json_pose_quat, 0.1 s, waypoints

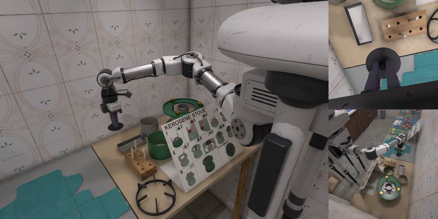R 769 226 227, 0 0 -100, -100 -1 0, 13. Base. Camera 21 462 671, 73 -51 -45, -59 -80 -5
{"arm": {"position": [0.769, 0.226, 0.227], "rotation": [0.001, 0.710, -0.704, 0.000], "gripper": 0.013}, "base": [0.000, 0.000, 0.000]}

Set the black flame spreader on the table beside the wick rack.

{"arm": {"position": [0.768, 0.260, 0.199], "rotation": [-0.001, 0.710, -0.704, 0.001], "gripper": 0.010}}
